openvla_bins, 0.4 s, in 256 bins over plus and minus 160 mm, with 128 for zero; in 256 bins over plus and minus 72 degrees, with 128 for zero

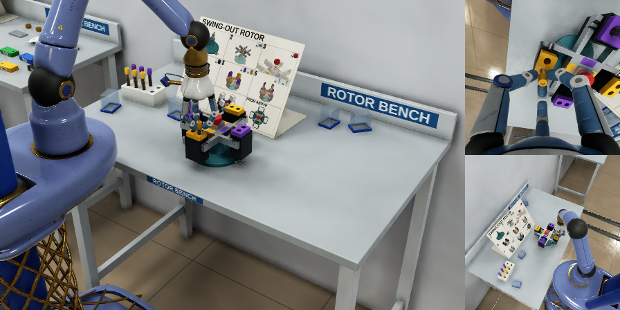R -92 -86 1631, 1 84 54, 72 -38 58, 17, tips 0 -17 146, 14 8 147, -15 8 146. Base. Camera 943, -1 -85 -53

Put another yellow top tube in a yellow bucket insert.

126 112 123 128 128 128 40 128 127 128 129 129 128 127 128 128 128 128 128
